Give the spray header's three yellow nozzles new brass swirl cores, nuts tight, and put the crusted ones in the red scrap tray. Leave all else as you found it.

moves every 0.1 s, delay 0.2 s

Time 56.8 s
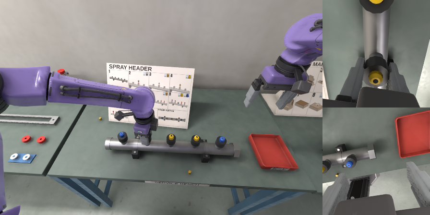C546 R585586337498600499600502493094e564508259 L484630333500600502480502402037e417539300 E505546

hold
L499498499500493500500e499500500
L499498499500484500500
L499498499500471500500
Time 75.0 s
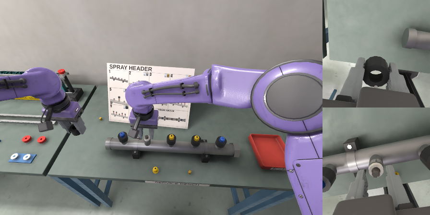C546 R486627332499600499600501493032e547535290 L422612328498600500600502492037e386530260 E505546

hold
hold
R500500500500500500468
hold
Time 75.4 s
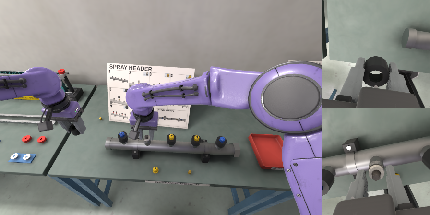C546 R486627332499600499600501493032e547535290 L422612328498600500600502492037e386530260 E505546

hold
hold
hold
hold
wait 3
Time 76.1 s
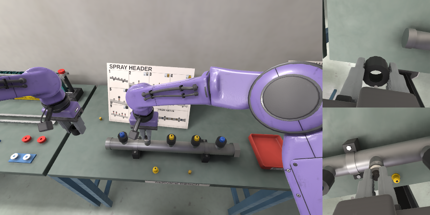C546 R486627332499600499600501493011e547535290 L422612328498600500600502492037e386530260 E505546

hold
R500498500
R500496500
R500492500
R500489500
R500485500
R500483500
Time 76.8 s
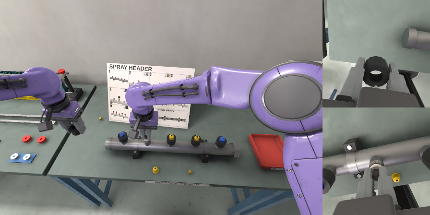C546 R486625332499600499600501493011e547534289 L422612328498600500600502492037e386530260 E505546

R500482500
R500482499
R500487499
hold
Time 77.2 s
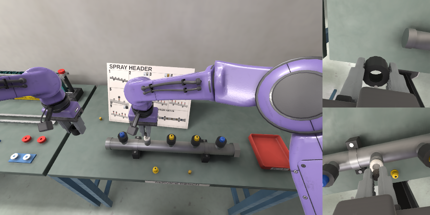C546 R486620332499600499600501493011e548532288 L422612328498600500600502492037e386530260 E505546

R500497500
hold
hold
hold
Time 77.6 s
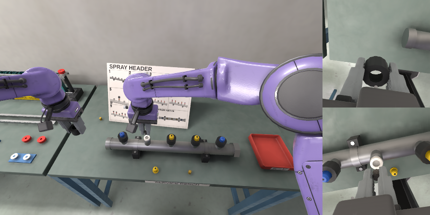C546 R486618332499600499600501493011e548531288 L422612328498600500600502492037e386530260 E505546

R505498499
R510497499
R518495499
R523495499e521492498
R529495499
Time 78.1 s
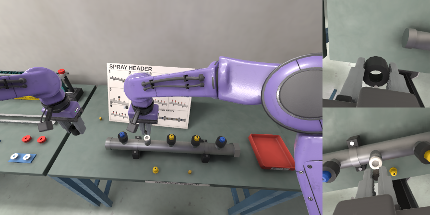C546 R487618332499600499600501493011e550530287 L422612328498600500600502492037e386530260 E505546

R533496500
R538497502
R542498502
R547499503e535494494
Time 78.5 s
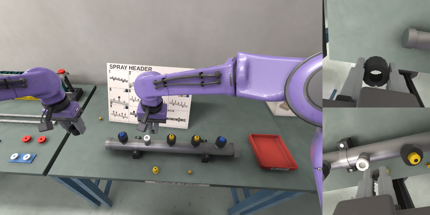C546 R496617332498600499600502493011e558527286 L422612328498600500600502492037e386530260 E505546

R550500503
R554500504
R556500505
R560500505e543499490
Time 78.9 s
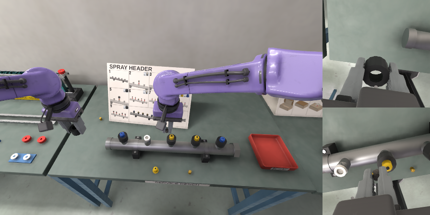C546 R512616333498600499600502493011e569525284 L422612328498600500600502492037e386530260 E505546

R562500505
R565500504
R567500504
R568500504e544506482
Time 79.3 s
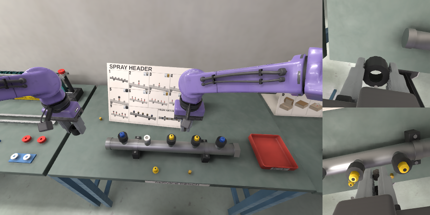C546 R528616335498600499600502493011e582525280 L422612328498600500600502492037e386530260 E505546

R569500504
R570500505
R572501505e540512479
R572501505
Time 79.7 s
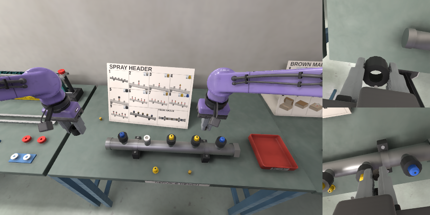C546 R552616337498600499600502493011e596527275 L422612328498600500600502492037e386530260 E505546

R572500505
R572500505e533516480
R571500505
R570502505
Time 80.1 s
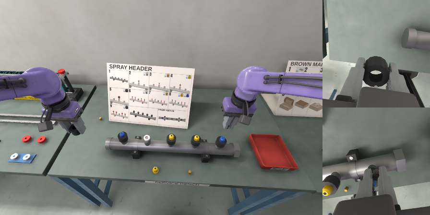C546 R574616338498600499600502493011e607531268 L422612328498600500600502492037e386530260 E505546

R569504505
R566509504e522520488
R563515502
R559523499
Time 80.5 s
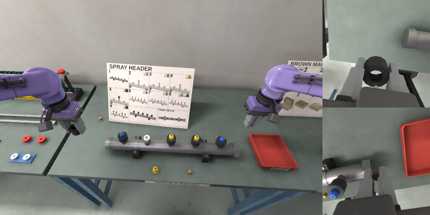C546 R593617340498600499600502493011e615536263 L422612328498600500600502492037e386530260 E505546

R555529498
R548533497
R542535497
R534537497e510522501
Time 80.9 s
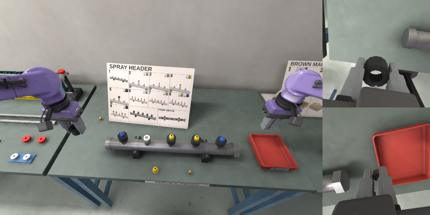C546 R613625340498600498600502493011e620543262 L422612328498600500600502492037e386530260 E505546

R527539498
R518539498
R510538499
R505535499
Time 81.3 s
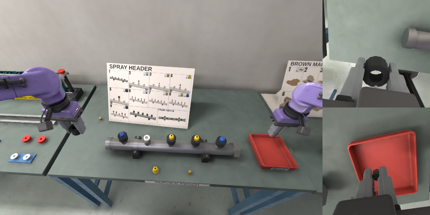C546 R622635339498600498600502493011e623550263 L422612328498600500600502492037e386530260 E505546

R501531500
R500526500
R500520500
R500513500
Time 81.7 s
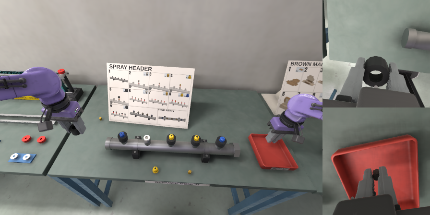C546 R623647339498600498600501493011e622553266 L422612328498600500600502492037e386530260 E505546

hold
hold
hold
hold
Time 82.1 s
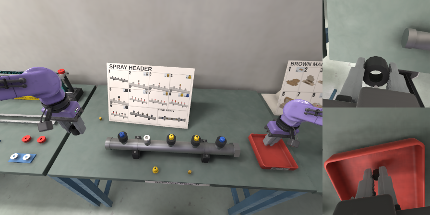C546 R623650339499600499600501493011e622554267 L422612328498600500600502492037e386530260 E505546

R500502499
R500503499500500500515
R500503499500500500511
R500502500
hold
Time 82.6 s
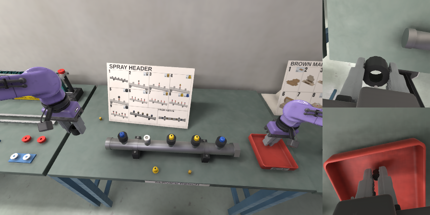C546 R623651339499600499600501493025e622555267 L422612328498600500600502492037e386530260 E505546

R500500500500500500512
hold
hold
hold
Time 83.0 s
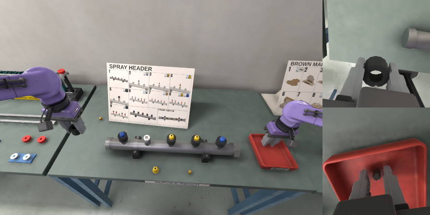C546 R623651339499600499600501493034e622555267 L422612328498600500600502492037e386530260 E505546

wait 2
R500494500
R500488500e503498495
R500480500
R499473500
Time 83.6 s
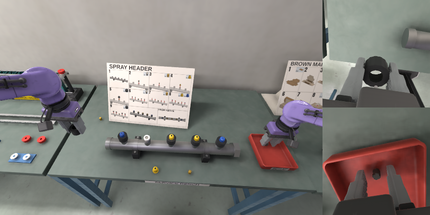C546 R623650339499600499600501493034e622554266 L422612328498600500600502492037e386530260 E505546

R497468496
R493465491
R487469479
R480476469e512491465
